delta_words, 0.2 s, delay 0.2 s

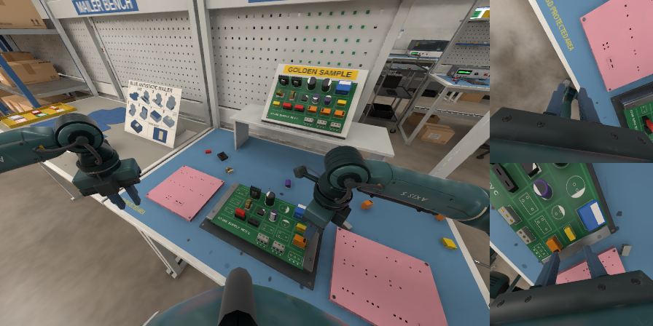R 179 396 225, 1 100 2, 70 -2 71, 45. L -310 356 275, 0 100 1, 93 0 38, 26. Base. Camera 479, 0 63 78, 100 0 0

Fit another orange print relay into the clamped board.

R right 87 down 1 away 45 tipaway 4 cw 45 tipright 4 open 3 L right 0 B500500500
